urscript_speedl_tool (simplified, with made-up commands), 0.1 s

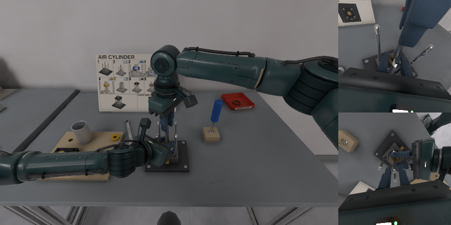R -6 328 354, 0 100 0, -55 0 -83, 21. L -8 413 355, 51 50 70, 81 0 -58, 29. Base. Head 0 38. Camera 496, 0 62 79, 100 0 0

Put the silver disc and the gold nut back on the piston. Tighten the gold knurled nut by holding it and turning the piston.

right: speedl(in_tool([0.000, 0.000, 0.000, 0.02, 0.01, 2.23]), a=5)
right: rq_move(206)
left: speedl(in_tool([0.000, 0.000, 0.000, 0.00, 0.00, 0.00]), a=5)
left: rq_move(255)
set_base([0.000, 0.000, 0.00])
set_head([0.00, 0.00])
